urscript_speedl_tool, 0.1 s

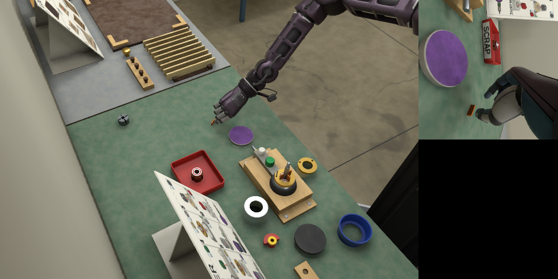R 34 820 750, -55 81 21, -46 -8 -88, 11, tips 13 22 105, 13 56 105, 6 36 63, -9 34 55, -18 33 50. Base. Camera 861, 0 78 63, 100 0 0

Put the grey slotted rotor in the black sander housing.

speedl(in_tool([-0.075, 0.012, -0.095, 0.19, 0.30, 0.56]), a=5)
rq_move(219)
set_thumb([0.000, 0.000, 0.000])
set_index([0.000, 0.000, 0.000])
set_middle([0.000, 0.000, 0.000])
set_ring([0.000, 0.000, 0.000])
set_little([0.000, 0.000, 0.000])
set_base([0.000, 0.000, 0.00])
